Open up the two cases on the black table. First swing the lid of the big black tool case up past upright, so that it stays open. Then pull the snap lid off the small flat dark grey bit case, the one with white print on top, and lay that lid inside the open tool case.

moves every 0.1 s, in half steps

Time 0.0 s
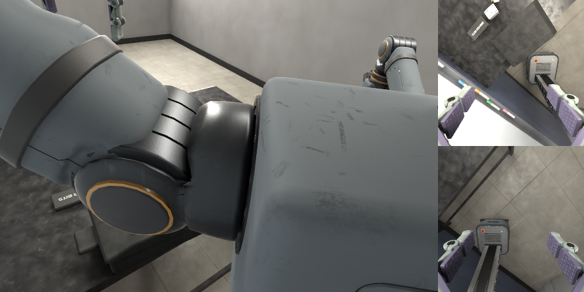C536 R616599423500600500599500488106e607570347 L444537384500600500599500488106e433489304

R502498497 L502498497
R502500497 L502500497
R502504497e501502503 L502504497e504502505
R502512497e501510503 L503512495e505510503
R502522497e501520503 L503520495e505520503
R502528497e501528503 L503528495e505526503
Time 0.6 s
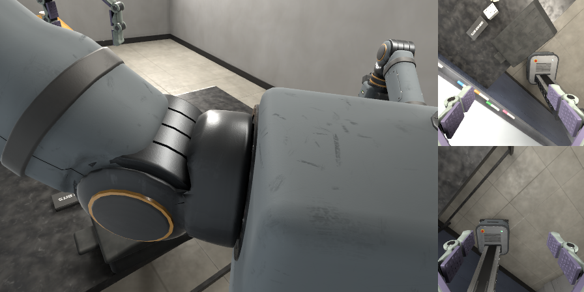C536 R617602423500600500599500488106e607572347 L444540384500600500599500488106e433491304

R501536498e501534503 L502536497e504534505
R501544498e499542502 L502544497e504542505
R499552497e499548502 L501552496e502550504
R501560496e500554500 L501558496e499556504
R501564496e500556500 L501562496e497558505
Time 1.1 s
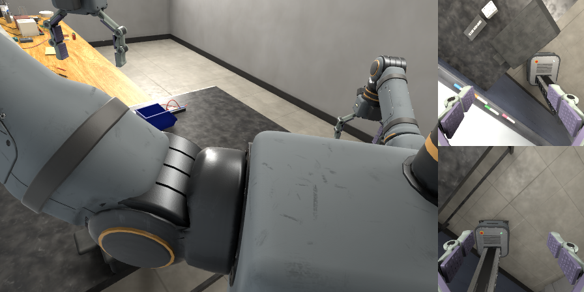C536 R616612423500600500599500488106e607581347 L444551384500600500599500488106e433501304

R502562497e500554500 L502560497e499556504
R502558497e500552500 L502558497e501554506
R502554497e502550501 L502554497e502550504
R502548497e501548503 L502548497e505546503
R502548497e501548503 L502548497e505546503
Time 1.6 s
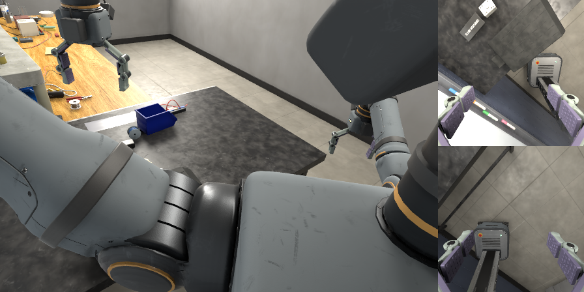C536 R616625423500600500599500488106e607593347 L444563385500600500599500488106e432514304

R502550497e501548503 L502548497e505548503
R502550497e501550503 L501550496e505548503
R502552497e501552503 L501552496e505550503
R502554497e501552503 L501554496e505552503
R502556497e499554502 L503556495e502552504
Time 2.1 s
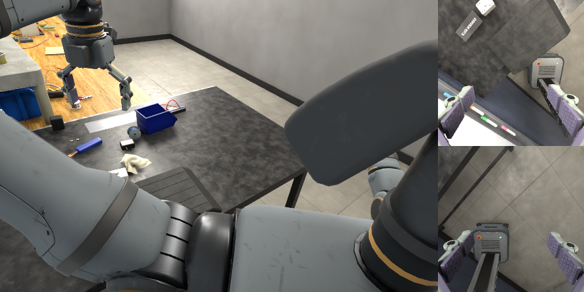C536 R617636423500600500599500488106e607605347 L444575384500600500599500488106e432525304

R501554498e499552502 L503552495e502550504
R499554497e499552502 L502554497e502552504
R499552497e499552502 L502552497e505550503
R502554497e500554500 L502554497e502552504
R502554497e502552501 L502552497e505550503
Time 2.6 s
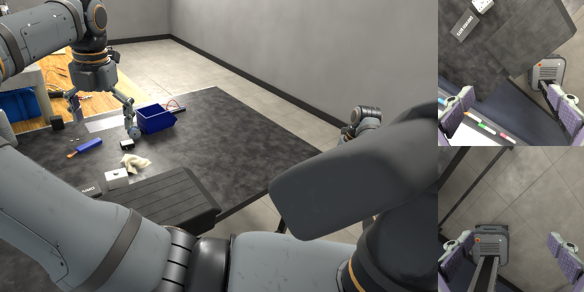C536 R616648423500600500599500488106e607617347 L444587384500600500599500488106e432537304

R502552497e502550501 L502550497e505550503
R502554497e501552503 L502552497e502550504
R502552497e501550503 L501552496e502550504
R501550498e501550503 L501552496e502550504
R501552498e501550503 L502552497e503550502
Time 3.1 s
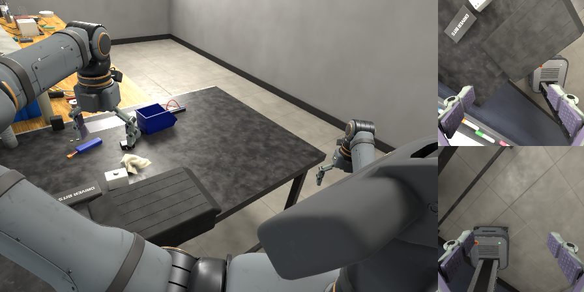C536 R617659423500600500599500488106e607628347 L444598384500600500599500488106e432548304

R501550498e501550503 L502550497e505548503
R502552497e499552502 L502552497e505550503
R502552497e499552502 L502552497e505550503
R502554497e500554500 L502552497e502552504
R499554497e500552500 L502552497e502550504
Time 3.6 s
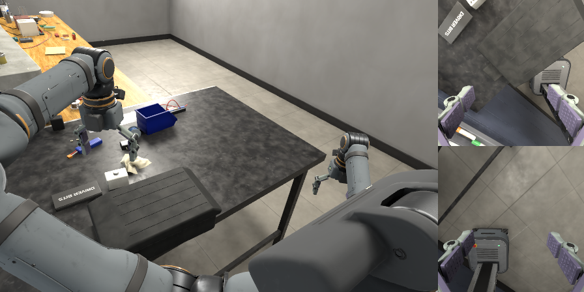C536 R617671423500600500599500488106e607640347 L444609384500600500599500488106e432560304

R501552498e500550500 L502550497e502550504
R501550498e499550502 L502550497e502548504
R501550498e501550503 L499550497e502550504
R502552497e501552503 L499552497e502550504
R502554497e500552500 L499554497e502552504
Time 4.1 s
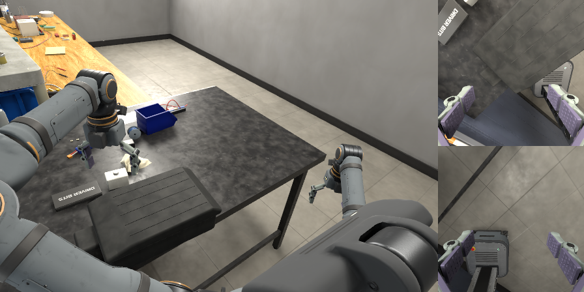C536 R617682423500600500599500488106e607651347 L444621384500600500599500488106e432571304

R502552497e500550500 L502550497e503548502
R501548498e499548502 L502548497e503546502
R501548498e499548502 L502548497e503546502
R499548497e499548502 L502548497e505548503
R499546497e501548503 L502544497e508544503
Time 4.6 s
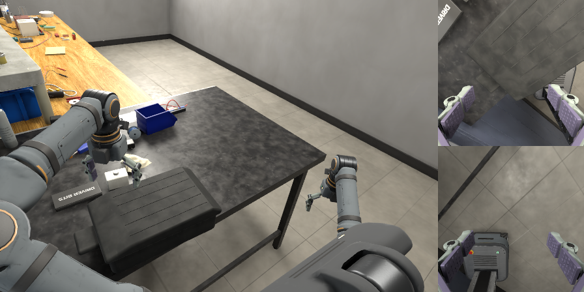C536 R616693423500600500599500488106e607662347 L444632384500600500599500488106e432582304

R501538498e501546503 L502538497e511540502
R501530498e501536503 L502530497e511532502
R502520497e501524503 L502520497e508522503
R501512498 L502512497
hold
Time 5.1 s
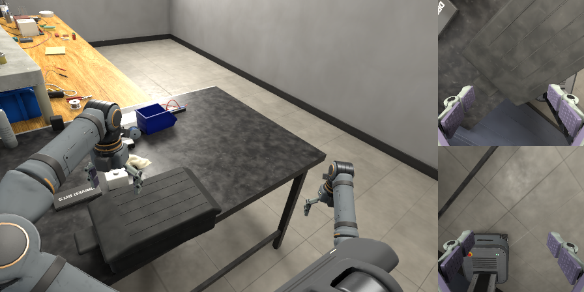C536 R616699423500600500599500488106e607669347 L444637384500600500599500488106e434589304

R501502498
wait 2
E501493
E505471
E510442
E514420
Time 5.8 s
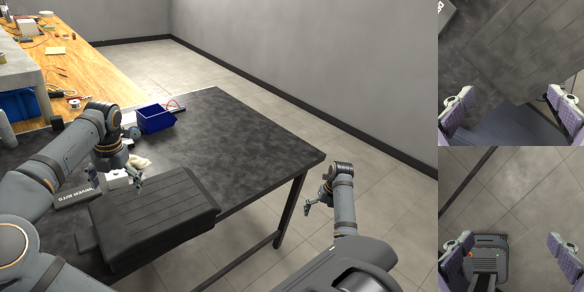C536 R616699423500600500599500488106e607669347 L444637384500600500599500488106e433589304

E514418
E510439
hold
hold
hold
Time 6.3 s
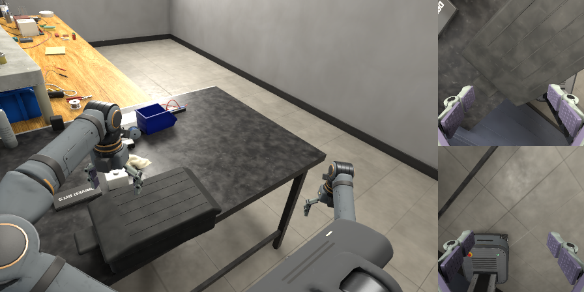C536 R616699423500600500599500488106e607669347 L444637384500600500599500488106e433589304

hold
hold
hold
L487506500496496492500
L472514504494492482493
L446532511489484466500
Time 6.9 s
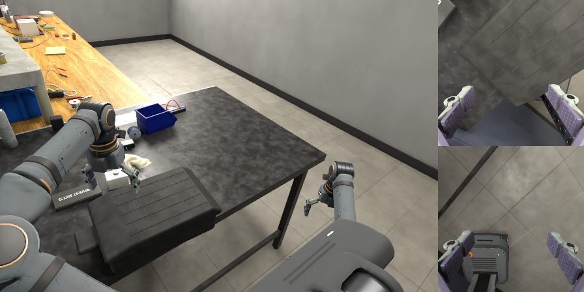C536 R617699423500600500599500488106e607669347 L441639385507600498599493490105e432591305

L428546515487478452488
L417556516489472443500
L413560514494468439500
L420562509502466438500
L429564506509466439500
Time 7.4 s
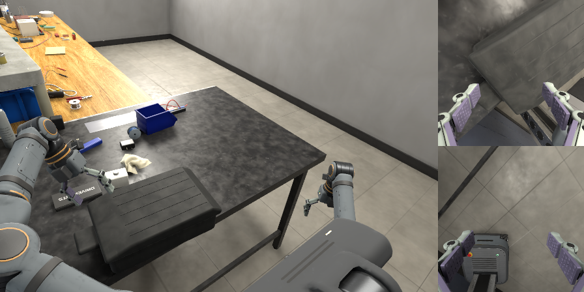C536 R616699423500600500599500488106e607669347 L424651388549587499587452511094e425607312

L445570505515466441500
L462574503519468444503
L480564502517474452500
L495550504513482464500
L503528502506490479495e498560503
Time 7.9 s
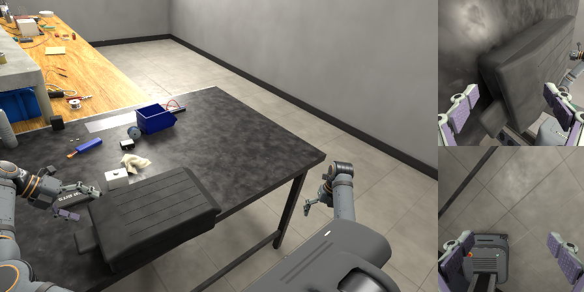C536 R616699423500600500599500488106e607669347 L417665390575563519560422519097e419631311

Le498530503
hold
hold
L504498495
hold
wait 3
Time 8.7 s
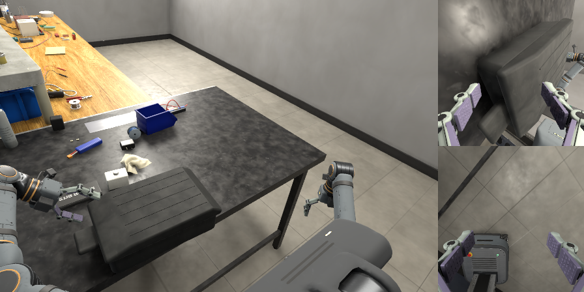C536 R616699423500600500599500488106e607670347 L417666391576561520558421520092e419635311

L513500500
L522502507e502512501
L529502512e501510498
L527498511e501502498
L522494507e500494497
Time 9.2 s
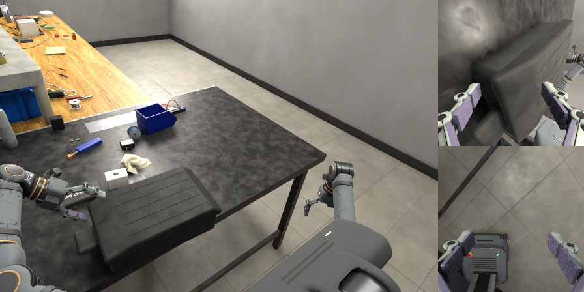C536 R616699423500600500599500488106e607670347 L421666393576561520558421520092e419636311

L514490501502500501500e500484500
Re499498502 L511476493506506502500e500462500
L507462488509514505500e504446501
L507452485512520507500
L508448483514524508500
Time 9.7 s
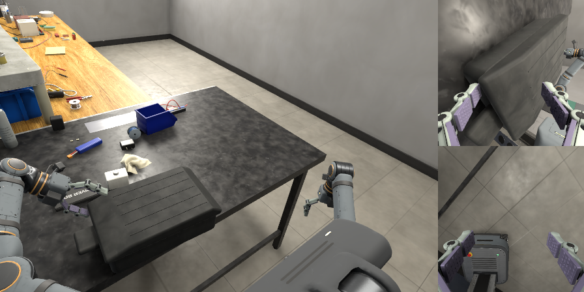C536 R616699423500600500599500488106e607670347 L422661393576562518561422513093e419628311

L510444480514526511500
L514440475516528512500
L520440475516530515500
L524440473515532519500
L529440472513534523500
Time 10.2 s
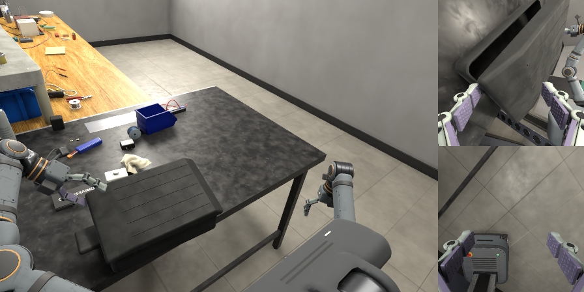C536 R616699423500600500599500488106e607670347 L424650389572568510569428491093e420619311

L535438469512534524500
L535438464512534527500
L536438460509532530500
L537438453507528533500
L540438445506526535500
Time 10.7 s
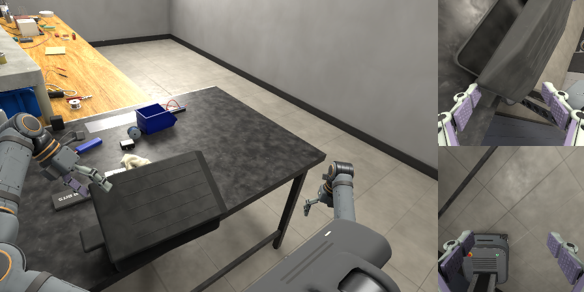C536 R616699423500600500599500488106e607670347 L431637382557582499578446469093e422612307

L543442442506522538500
L540450442503520538500
L528468458502512527500
L516484477
hold
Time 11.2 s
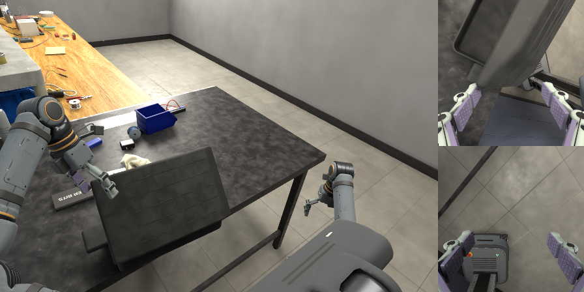C536 R617699423500600500599500488106e607670347 L438628373536593496584466458093e422609301

hold
hold
hold
hold
L512490491498500506500
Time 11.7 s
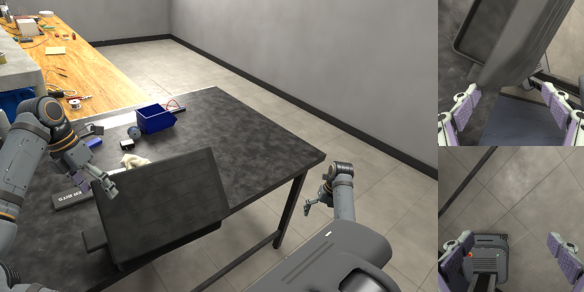C536 R616699423500600500599500488106e607670347 L438628373536593496584465458093e422609301

L519484485497496510500
L528478476495494516500
L533474470495492519500
L537472463496490522500
L540472455497490523500
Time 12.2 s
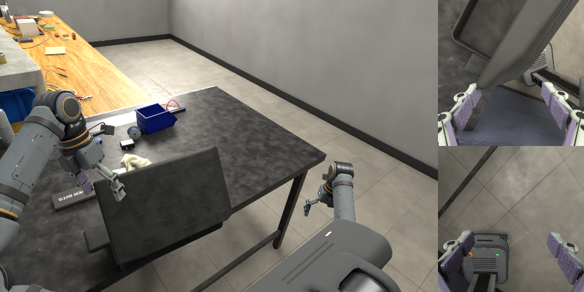C536 R616699423500600500599500488106e607670347 L443624368524597494590476464093e424603297

L544474450500490526500
L546476444504490528500
L549480440508490526500
L549486437510490526500
L548492436514492524500
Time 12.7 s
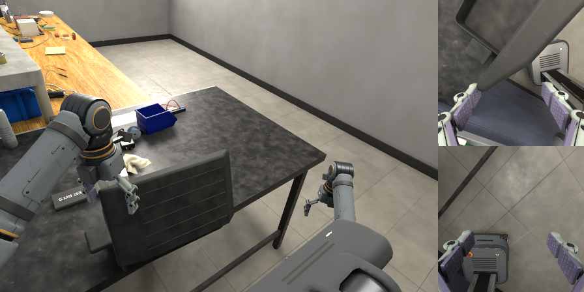C536 R617699423500600500599500488106e607669347 L453620356504600500596497471093e427599288

L546498434517492524500
L543502435521494522500
L541506438522496520500
L536510444523498516500
L531512451522498514500
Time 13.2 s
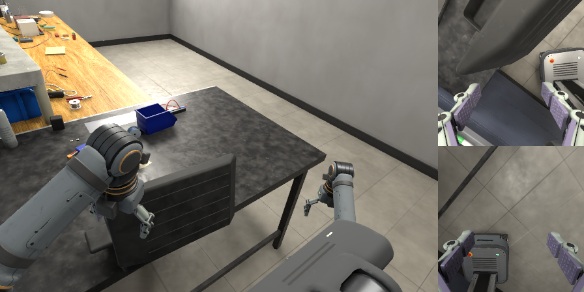C536 R617699423500600500599500488106e607669347 L461621343487598517596517476092e426604277

L525512458520500510500
L520510468517500511500
L514506478
hold
hold
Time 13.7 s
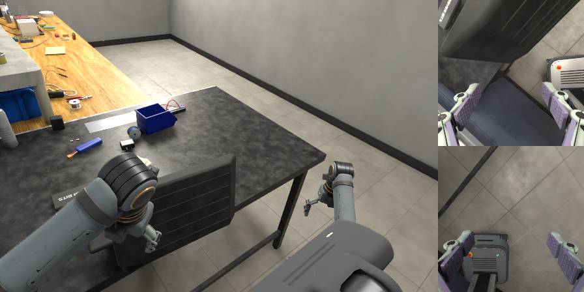C536 R617699423500600500599500488106e607669347 L465623338481595526594525478092e425608273

hold
hold
hold
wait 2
L504498495
hold
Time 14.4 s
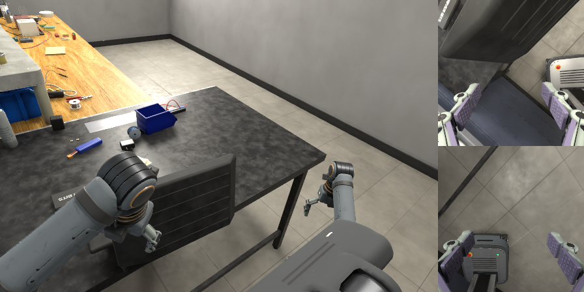C536 R616699423500600500599500488106e607669347 L465623338482595525594524478092e425608273

hold
L501498496
hold
hold
hold
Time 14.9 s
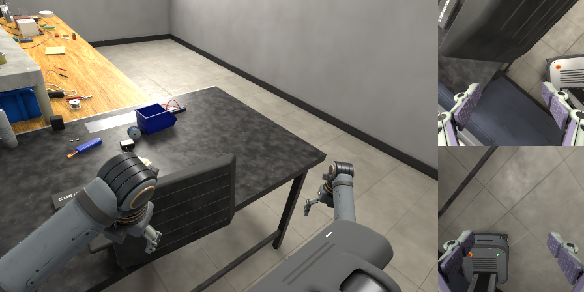C536 R616699423500600500599500488106e607669347 L465623338482595525594524478092e426608272

L499486502495510496497
L496474505491522493494
L495460509483536489500
L493454512478542486490
L493448512475546486500
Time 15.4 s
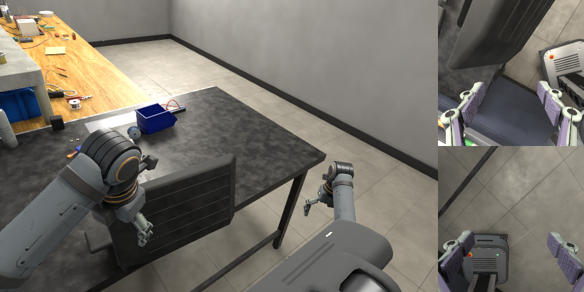C536 R616699423500600500599500488106e607669347 L464617339493598517589514457082e428603271

L492446514477548484496
L492448514477548484500
L491452518478546486500
L485468536483534489500
L479486557491520495500
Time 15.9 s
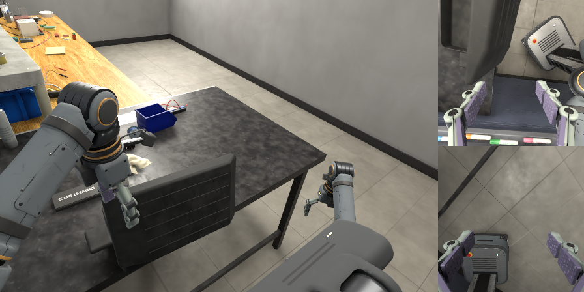C536 R617699423500600500599500488106e607670347 L461607345507600501572496430078e437589274

L472502575497508498500
L470512581
L475524564
L485534542
L496544515
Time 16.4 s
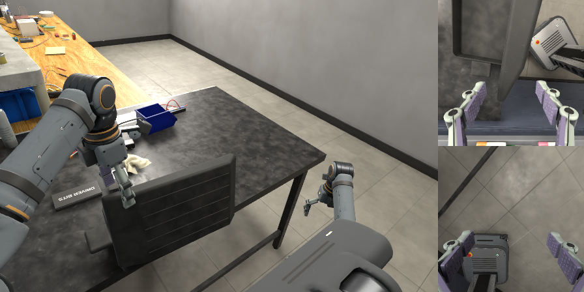C536 R617699423500600500599500488106e607670347 L456612359508600499570494429078e437585284

L504548495503500502500
L513540480505500504500
L518528471508500506500
L521514466511500509500
L524504463514500508500
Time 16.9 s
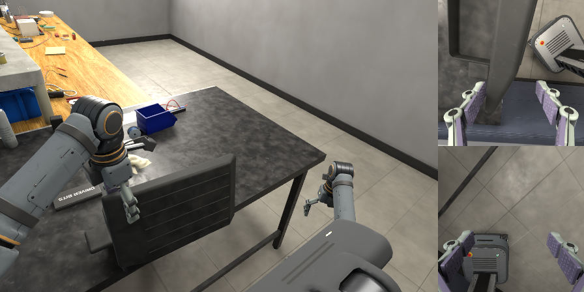C536 R616699423500600500599500488106e607670347 L458619354504600505570501429078e429595283

L522502462515500509500
L522502462517500511500
L522504462517500511500
L522506462517500511500
L524508463517500511500
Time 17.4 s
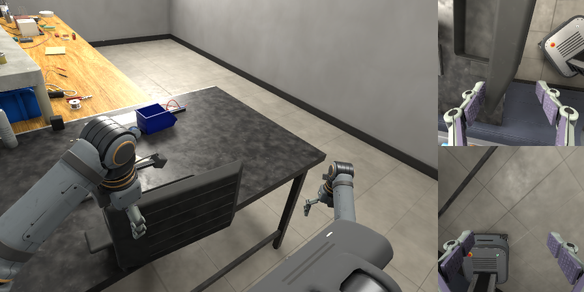C536 R617699423500600500599500488106e607669347 L463620347496598518569516430078e426603278

L521508463517500511500
L520508468515502509500
L518506471514502508500
L512504481
L506502489503500502500
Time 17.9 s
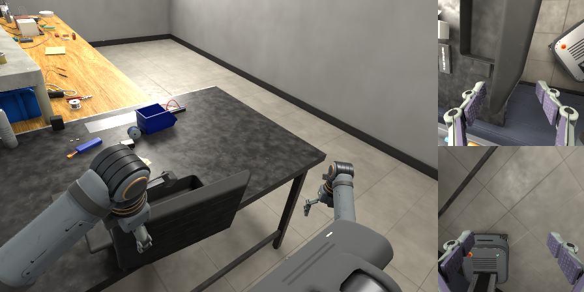C536 R617699423500600500599500488106e607669347 L466621341490595528568528432078e424609275

hold
hold
hold
hold
L498488496
L495474496
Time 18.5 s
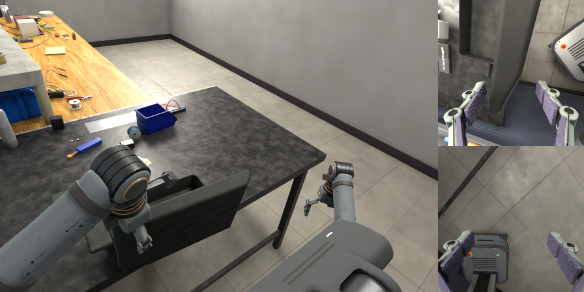C536 R616699423500600500599500488106e607669347 L466621341490595528568527432078e425609275

L486456489
L478442486500496497504
L470440497499486489500
L462446519496474476500
L460460542493462467500
